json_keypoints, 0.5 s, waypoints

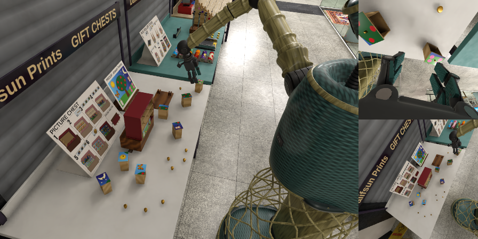R 474 -736 147, -39 -6 -92, -25 -95 17, 73. Base. Camera 621 647 987, -3 -75 -66, -100 0 5
{"arm": {"points": [521.8, -729.5, 257.1, 486.0, -691.9, 139.3, 462.9, -780.6, 154.7]}, "base": [0.0, 0.0, 0.000]}

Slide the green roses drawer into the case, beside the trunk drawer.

{"arm": {"points": [483.1, -827.0, 233.2, 457.3, -762.7, 124.7, 417.3, -846.6, 124.4]}}
